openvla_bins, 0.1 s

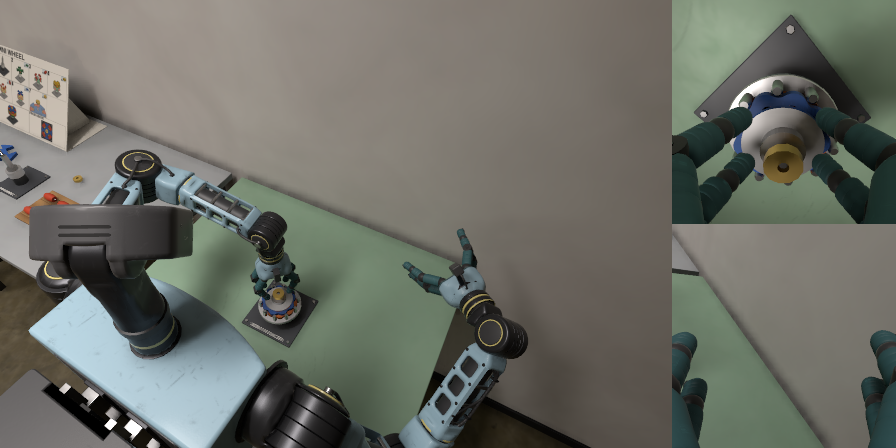R 216 68 863, -30 -57 76, 85 -53 -6, 112, tips 19 -66 131, 19 66 131, -19 66 131, -19 -66 131. L -154 163 1051, -2 66 75, 94 -24 24, 41, tips 19 29 131, 19 -29 131, -19 -29 131, -19 29 131. Base. Camera 997, 3 -67 -75

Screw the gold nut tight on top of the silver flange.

128 128 128 128 128 128 255 128 128 128 128 128 128 128 128 128 128 128 128 125 130 126 129 100 96 95 128 128 128 128 128 128 128 128 128 128 128 128 128 128 128
